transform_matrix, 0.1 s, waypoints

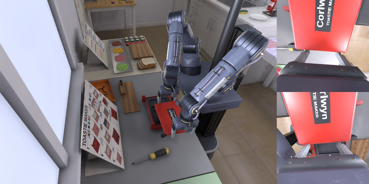R 351 162 924, 0 -2 -100, 100 0 0, 90. L 348 400 927, 0 1 -100, -100 -1 0, 90. Base. Camera 662 840 1691, -14 -71 -69, -98 20 -1
right matrix: -0.005 1.000 -0.001 0.351 1.000 0.005 -0.023 0.162 -0.023 -0.001 -1.000 0.924; gripper: 0.090
left matrix: 0.005 -1.000 -0.001 0.348 -1.000 -0.005 0.014 0.400 -0.014 0.001 -1.000 0.927; gripper: 0.090
base: 0.000 0.000 0.000

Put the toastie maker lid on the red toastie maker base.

right matrix: 0.003 1.000 -0.002 0.353 1.000 -0.003 0.004 0.156 0.004 -0.002 -1.000 0.928
left matrix: 0.008 -1.000 -0.002 0.351 -1.000 -0.008 0.002 0.377 -0.002 0.002 -1.000 0.927
